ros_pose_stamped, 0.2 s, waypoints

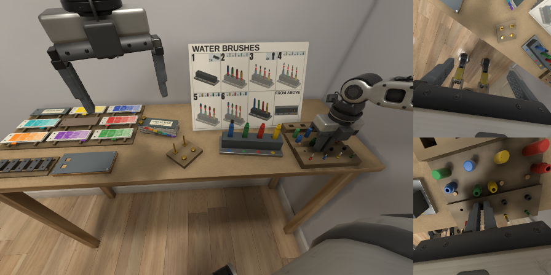R 298 -514 38, 0 0 -100, -35 -94 0, 8. L 403 -15 292, 0 0 -100, 0 -100 0, 110. Camera 114 -33 448, 65 -29 -71, -41 -91 0
right_pose: {position: {x: 0.2976, y: -0.5143, z: 0.0377}, orientation: {x: 0.984, y: -0.178, z: -0.002, w: 0.001}}
right_gripper: {position: 0.0085}
left_pose: {position: {x: 0.4030, y: -0.0154, z: 0.2922}, orientation: {x: 1.000, y: 0.000, z: 0.000, w: 0.000}}
left_gripper: {position: 0.1100}

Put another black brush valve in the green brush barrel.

right_pose: {position: {x: 0.2976, y: -0.5143, z: 0.0417}, orientation: {x: 0.984, y: -0.178, z: -0.001, w: 0.001}}
right_gripper: {position: 0.0005}
left_pose: {position: {x: 0.4030, y: -0.0156, z: 0.2922}, orientation: {x: 1.000, y: 0.001, z: 0.000, w: 0.000}}
